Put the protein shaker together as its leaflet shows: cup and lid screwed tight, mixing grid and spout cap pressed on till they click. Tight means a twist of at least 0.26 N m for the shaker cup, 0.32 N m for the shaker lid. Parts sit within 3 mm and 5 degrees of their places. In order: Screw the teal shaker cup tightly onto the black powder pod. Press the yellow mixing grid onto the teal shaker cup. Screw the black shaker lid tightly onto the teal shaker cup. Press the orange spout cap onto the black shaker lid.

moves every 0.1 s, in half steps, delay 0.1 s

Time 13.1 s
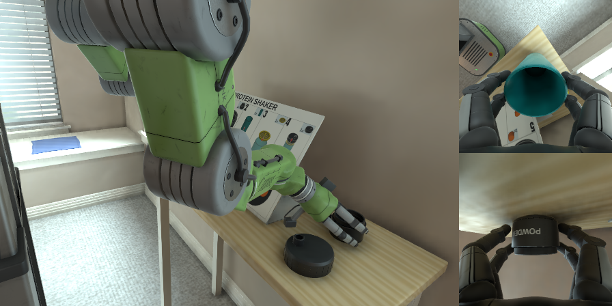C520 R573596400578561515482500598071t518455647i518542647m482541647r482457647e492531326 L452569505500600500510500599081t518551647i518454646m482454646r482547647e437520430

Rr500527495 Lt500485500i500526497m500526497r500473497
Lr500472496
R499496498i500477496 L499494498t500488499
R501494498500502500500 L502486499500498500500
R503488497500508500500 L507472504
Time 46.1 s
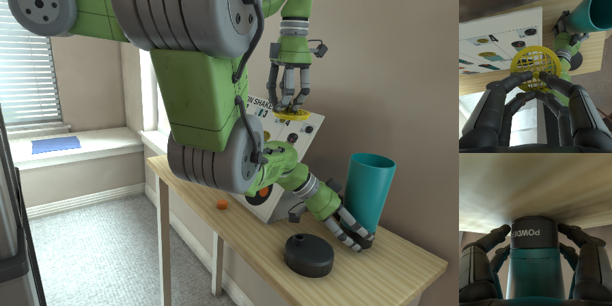C520 R577597396579561494508500600075t518452647i518543647m482542647r482456647e496530335 L536531413499600501531501405007t518512646i518489646m482495644r482505644e465491402

L598528431499510498500
L597536437
L591538445
L575534456
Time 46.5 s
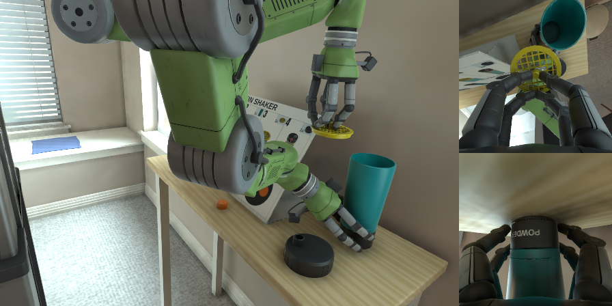C520 R577597396579561494508500600075t518452647i518543647m482542647r482456647e496530335 L556538399498600501524501403007t518512646i518489646m482495644r482505644e484492397

L557528465
L536520478
L520514489
hold
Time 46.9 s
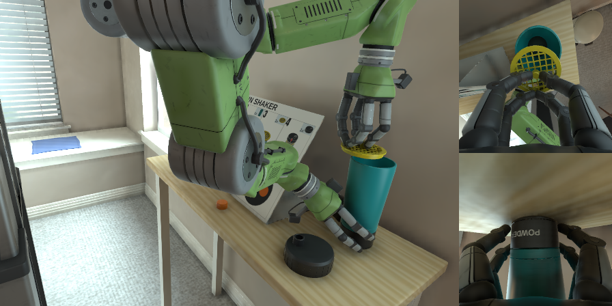C520 R577597396579561494508500600075t518452647i518543647m482542647r482456647e496530335 L567543393499600501524501403007t518512646i518489646m482495644r482505644e491491395

L499502498
hold
L498498501499500498500
hold
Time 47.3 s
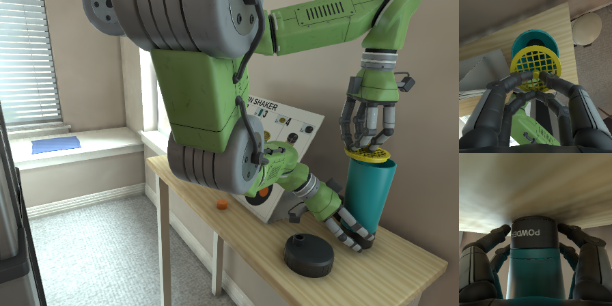C520 R577597396579561494508500600075t518452647i518543647m482542647r482456647e496530335 L568544392500600501524501403007t518512646i518489646m482495644r482505644e491491395

L498498501
hold
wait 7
L501500502497500505500
L505500505495500512500
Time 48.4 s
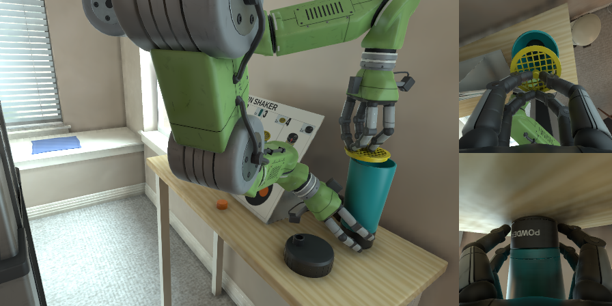C520 R577597396579561494508500600075t518452647i518543647m482542647r482456647e496530335 L568544392500600500524500403007t518512646i518489646m482495644r482505644e492491395

L514502507496500516500
L519502508496500516500
L516502506497500511500
L514502505498500507500
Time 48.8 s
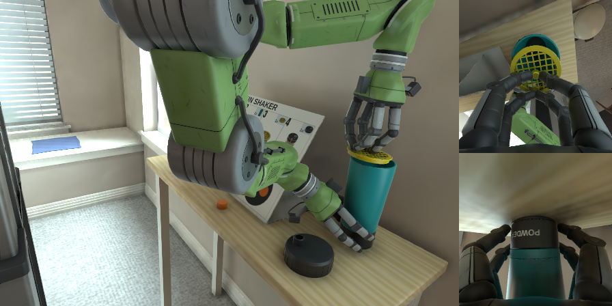C520 R577597396579561494508500600075t518452647i518543647m482542647r482456647e496530335 L571545394489599497525500403007t518512646i518489646m482495644r482505644e501483397

L509504504
L509502502
L505502503501500496500
L505502503502500493500
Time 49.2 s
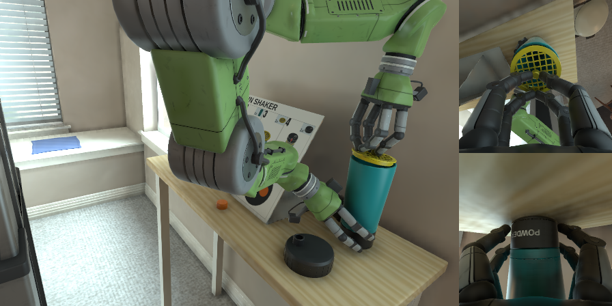C520 R577597395579561494508500600075t518452647i518543647m482542647r482456647e496530335 L574546394487599496525500403007t518512646i518489646m482495644r482505644e504480397

L501506502503500489500
L496506499502500485500
L489508499504500484500
L489508499504500484500
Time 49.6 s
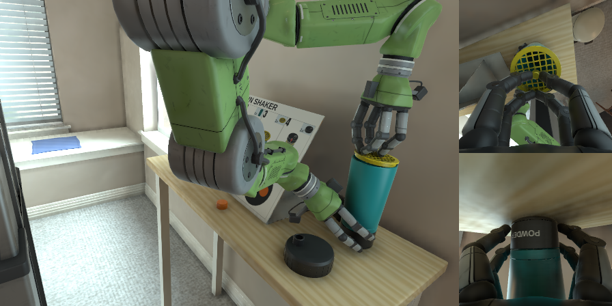C520 R577597396579561494508500600075t518452647i518543647m482542647r482456647e496530335 L574547394495600498525499403007t518512646i518489646m482495644r482505644e499487396

L489506499
L491502498
hold
hold
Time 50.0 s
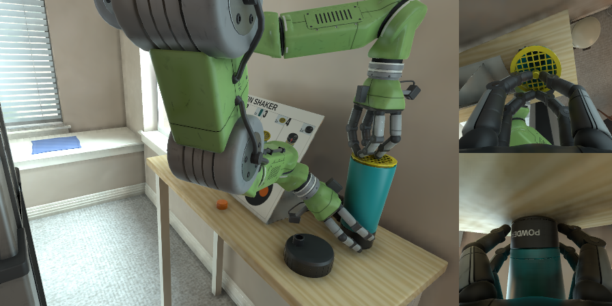C520 R577597395579561494508500600075t518452647i518543647m482542647r482456647e496530335 L573548394501600500525499403007t518512646i518489646m482495644r482505644e495491396

hold
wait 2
L494498502
hold
L494500502
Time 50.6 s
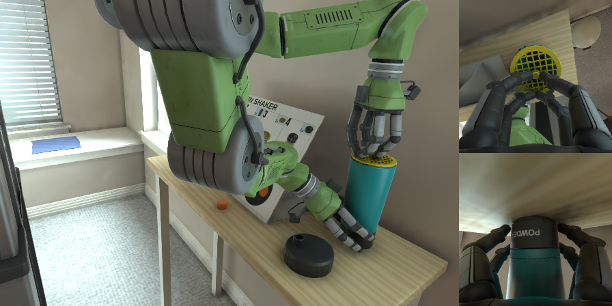C520 R577597396579561494508500600075t518452647i518543647m482542647r482456647e496530335 L573548394500600500524500403007t518512646i518489646m482495644r482505644e495491396

hold
hold
L498498501
hold
hold
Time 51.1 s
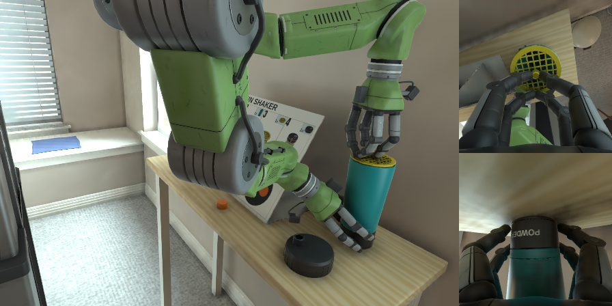C520 R577597396579561494508500600075t518452647i518543647m482542647r482456647e496530335 L573548394500600500524500403007t518512646i518489646m482495644r482505644e495491396

Rt500501500i500495500m500496500r500507500 L498500501
Rt500507500i500487499m500488499r500515499 L498502501500502500500
Rt500513500i500478497m500479497r500523497 L498506501
Rt500514499i500476496m500476496r500527496 L496508501500500500500
Ri500476496 L496510501
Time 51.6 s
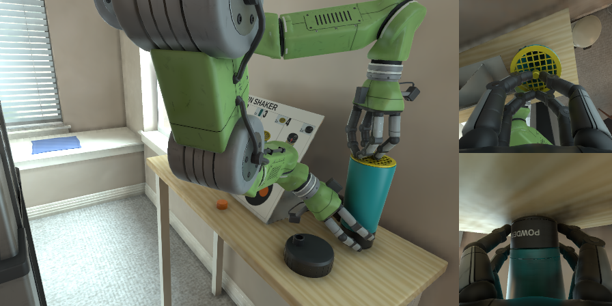C520 R577597396579561494508500600070t518455647i518541647m482540647r482457647e496530335 L573549394501600500524500403007t518512646i518489646m482495644r482505644e495491396

Rr500527495 L496512501
Rm500476495
hold
hold
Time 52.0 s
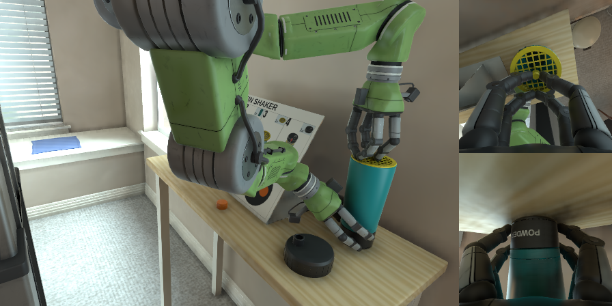C520 R577597396579562494508500600069t518456647i518541647m482540647r482457647e496530335 L573549394501600500524499403007t518512646i518489645m482495644r482505644e495491396

L494508502t500490496i500515494m500511495r500489495
L494504502t500493497i500511496m500507497r500493497
L494500502t500495499i500508498m500504499r500496499
L496498499t500496499i500506498m500502499r500498499
L496496499t500497499i500504499m500501500r500499500
L496494499t500497499i500503499m500501500r500500501
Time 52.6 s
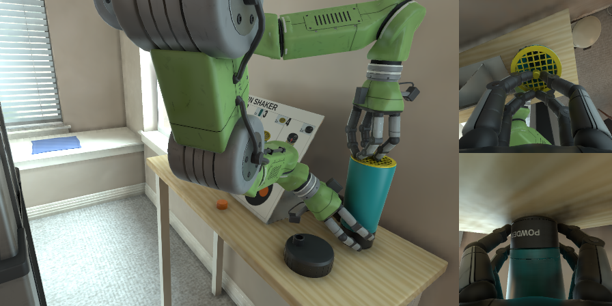C520 R577597396579562494508500600069t518456647i518541647m482540647r482457647e496530335 L573549394500600500524500403009t518513646i518488646m482493645r482507645e495491396

L496492501t500498499i500502499m500499500r500501500
L498488501m500499500r500501500
L498482501i500502499
L498478501t500498499
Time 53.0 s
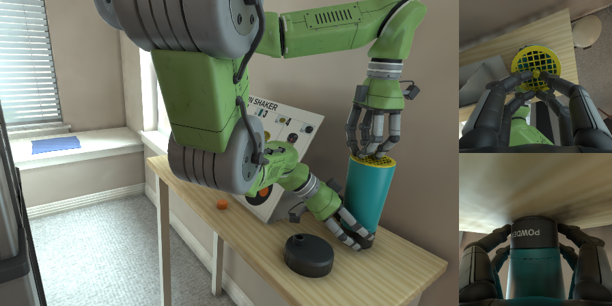C520 R577597396579562494508500600069t518456647i518541647m482540647r482457647e496530335 L573547395500600500524500403008t518512646i518489646m482492645r482508645e495490396

L496482499r500501500
L496486499t500501500m500499500
L496490499t500500501i500500501m500498501r500502501
Lt500501501m500499501r500501501
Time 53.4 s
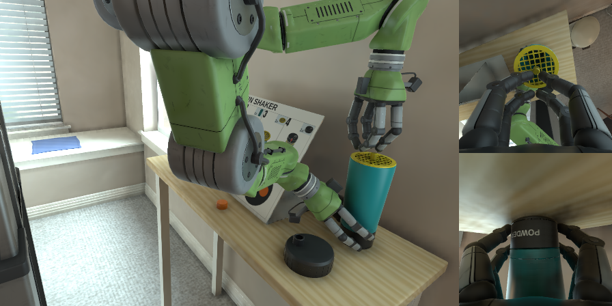C520 R577597396579562494508500600069t518456647i518541647m482540647r482457647e496530335 L573544394500600500524500403007t518512646i518489646m482491645r482509645e495489396

hold
Lt500499501i500501501m500500501
Rt500510500i500480497m500480497r500523497 Lt500501500i500499500m500499500r500501500
Rt500506500i500485498m500486498r500517498 L495498497500496500500t500512502i500488502m500487503r500513503
Rt500503500i500489499m500489499r500514499 L494496493500490500500t500534503i500465503m500464504r500536504
Rt500501500i500492499m500492499r500511499 L487500481500476500500t500545500i500452500m500451500r500549500
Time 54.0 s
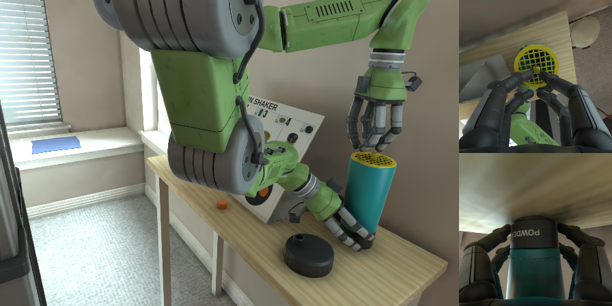C520 R577597396579562494508500600070t518455647i518541647m482540647r482457647e496530335 L572544394500600500526500403019t518519648i518483648m482485648r482516648e495489396

Rt500501500i500494500m500494500r500509500 L477506467500460500500t500537497i500460497m500459497r500541497
Rt500499500i500495500m500496500r500508500 L467514451500442500500i500477496r500524496
Ri500496500m500497500r500507500 L461520438500426500500
Rt500499500i500497500 L454530427500414500500t500502500
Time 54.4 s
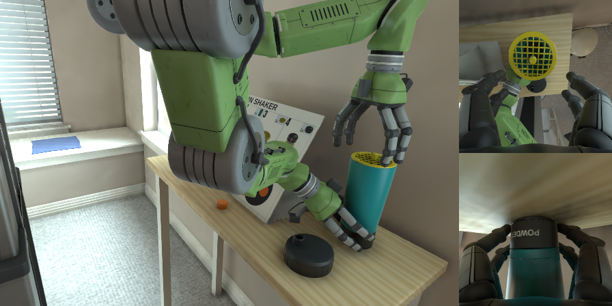C520 R577597396579562494508500600072t518454647i518542647m482541647r482456647e496530335 L568546386500600500557500418105t518561646i518440647m482440647r482561647e490495392

Rm500498500r500506500 L451536424500406500500
Rt500499500 L454538425500402500500i500499500
Ri500497500 L457536431498402501500
Ri500498500r500505500 L465530443498402501500
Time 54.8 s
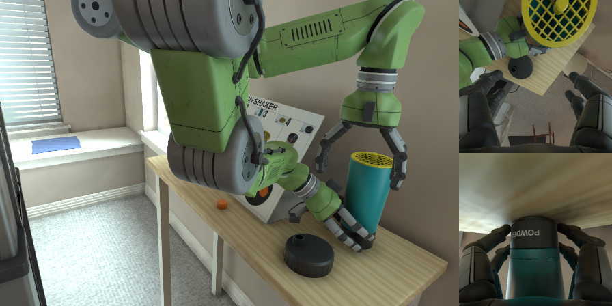C520 R577597395579561494508500600073t518453647i518542647m482541647r482456647e496530335 L558553371501600500596499472108t518562647i518438646m482438646r482562647e482505386

L472524458498404501500
L481520474498402501500
Rm500498500 L486514487498402501500
L492510494500402500500
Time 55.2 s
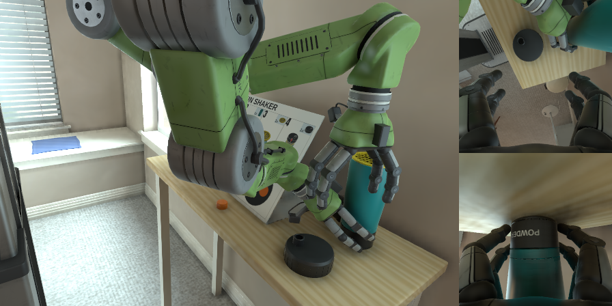C520 R577597395579561494508500600074t518452647i518542647m482541647r482456647e496530335 L553559363501600500591499541109t518562647i518437646m482438646r482562647e479509384

Rt500499500 L493510496500402500500
L495510497498402501500
L495508497498402501500
L496508499500404500500
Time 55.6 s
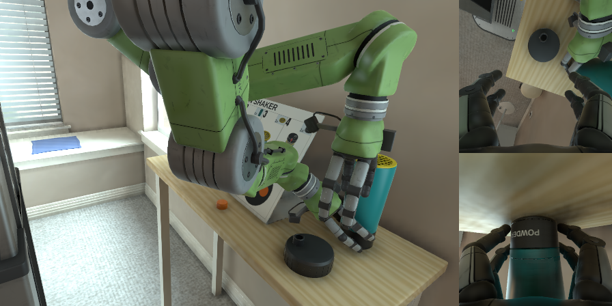C520 R577597395579561494508500600075t518452647i518542647m482542647r482456647e496530335 L552561362501600500542500591109t518562647i518437646m482438646r482562647e479512384

L496510499500402500500
L492514502500402500500
L491518504500402500500
L486530516500404500500
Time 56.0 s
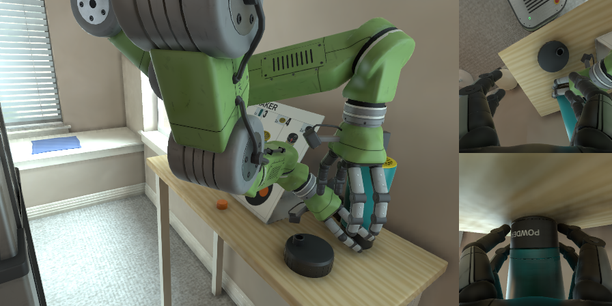C520 R577597395579561494508500600075t518452647i518542647m482542647r482456647e496530335 L551564362500600500472500596109t518562647i518437646m482438646r482562647e478514384

L482542527499404498500
L477560539499410498500
L473568546500418500500
L474566544498432501500
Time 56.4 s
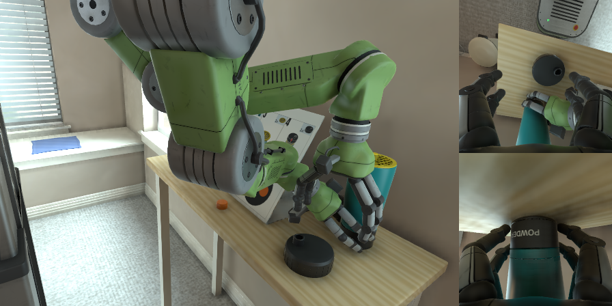C520 R577597395579561494508500600075t518452647i518542647m482542647r482456647e496530335 L548574368500600501418500558109t518562647i518437646m482438646r482562647e473519388

L480556534499450498500
L487540522499470498500
L493522512500484500500
L495508505
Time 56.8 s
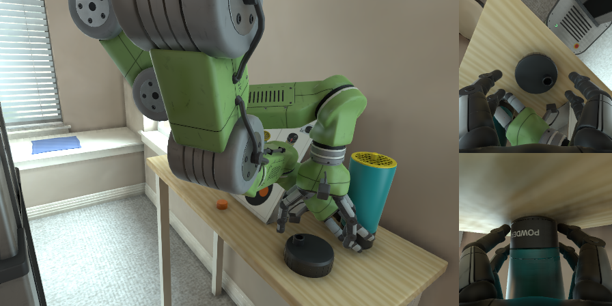C520 R577597396579561494508500600075t518452647i518542647m482542647r482456647e496530335 L545585375500600500404500529109t518562647i518437646m482438646r482562647e469522390

hold
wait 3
R498498501
R496498501
hold
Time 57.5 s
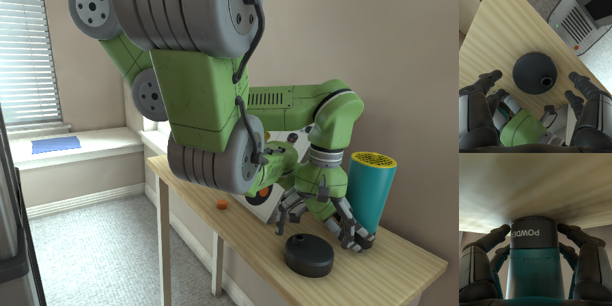C520 R577597396579561494508500600075t518452647i518542647m482542647r482456647e496530335 L545585375500600500404500527109t518562647i518437646m482438646r482562647e469522390

hold
hold
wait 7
Re501502502 Le500484500
Re501504502 Le500476500
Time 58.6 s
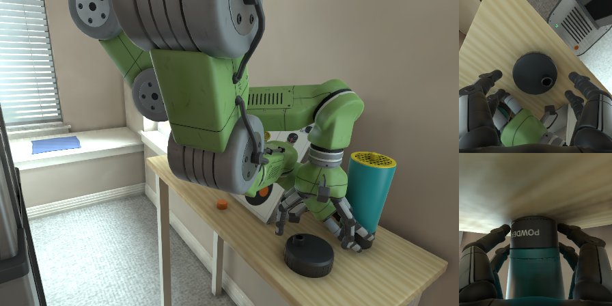C520 R577597396579561494508500600075t518452647i518542647m482542647r482456647e496530335 L545585375500600500404500527109t518562647i518437646m482438646r482562647e469521390

Re501504502 Le500472500
Re501504502 Le502474499
R498498501e501502504 Le502470499
Re503496505 Le504468499
